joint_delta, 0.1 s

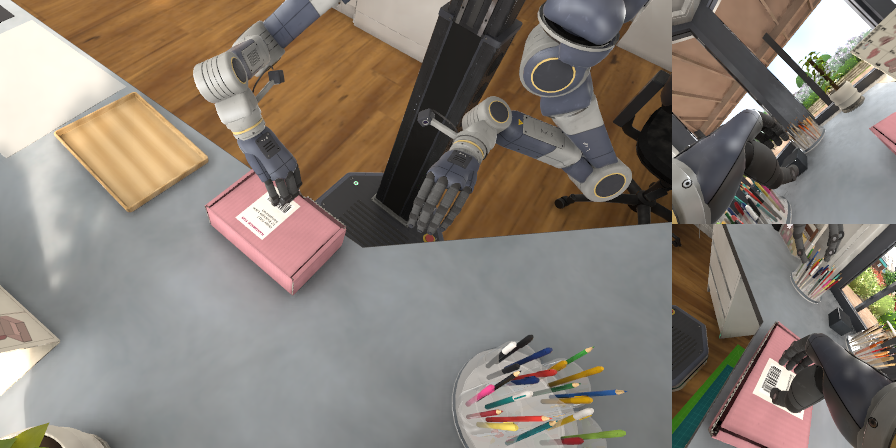R joints 30 49 -53 87 73 -93 -52, 465 -68 876, 0 -1 -100, -3 100 -1, 37, tips 14 21 124, 21 73 125, 4 73 126, -13 73 122, -28 75 109. L joints -71 -42 30 144 -54 -66 63, 392 204 971, 69 19 -70, -71 -2 -71, 40, tips 15 -19 124, 21 -74 125, 4 -74 125, -12 -75 122, -27 -77 110. Torso joints 530. Base. Camera 807 282 1554, -45 -26 -86, -65 75 11

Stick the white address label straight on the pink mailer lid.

R517514521502521479500533t501480500i500520500m500517500r500519500l500520498 L500500500500500500500499t500500500r500501500l500500500 B500500500
